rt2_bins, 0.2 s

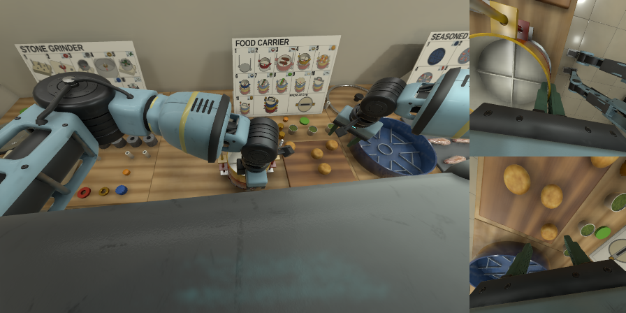R 453 -429 92, 14 -16 -98, 77 64 0, 63. L 325 -74 93, 1 1 -100, -100 5 -1, 4. Base. Head -6 60. Camera 149 -7 555, 49 -5 -87, -10 -99 0

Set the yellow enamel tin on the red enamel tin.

0 128 128 128 128 128 128 108 128 128 128 128 129 129 192 128 128 128 128 128
